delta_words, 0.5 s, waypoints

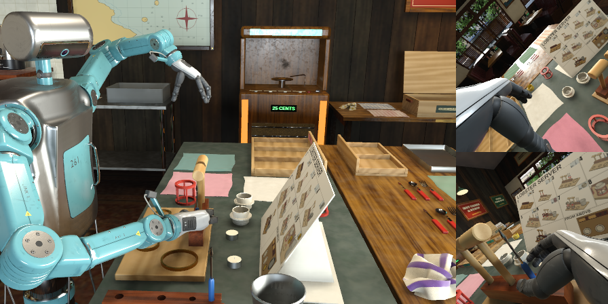R -82 508 1095, 0 30 95, 100 -2 0, 36, tips 15 21 124, 21 72 125, 4 72 125. L -131 248 1484, 0 100 0, -99 0 16, 96, tips 15 12 123, 21 -106 124, 4 -106 125. Base. Camera 601, 0 28 96, 100 -1 0

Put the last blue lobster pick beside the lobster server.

R up 2 near 5 open 1t500500500i500499500m500500500 B500500500
